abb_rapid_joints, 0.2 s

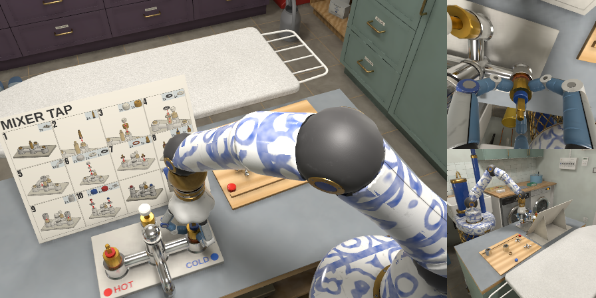R joints -76 36 -37 105 28 48 131, 364 337 65, 0 0 -100, -28 -96 0, 27, tips 0 -23 132, 19 10 132, -18 10 132. Torso joints 532. Base. Camera -121 432 853, 64 -22 -73, -35 -94 -3
MoveAbsJ [-76.3,35.9,-37.1,105.3,28.4,48.3,131.3], vmax, fine, tool0;
g_MoveTo 26.9;
Set_thumb [0.0,-23.1,131.5];
Set_index [18.6,9.9,132.0];
Set_middle [-17.6,9.7,132.2];
Set_torso [531.9];
Set_base [0.0,0.0,0.0];

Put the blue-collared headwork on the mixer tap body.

MoveAbsJ [-75.8,35.8,-36.4,105.3,27.9,48.2,129.2], vmax, fine, tool0;
g_MoveTo 12.3;
Set_thumb [0.0,-23.1,132.5];
Set_index [17.6,9.9,132.0];
Set_middle [-16.6,9.7,132.2];
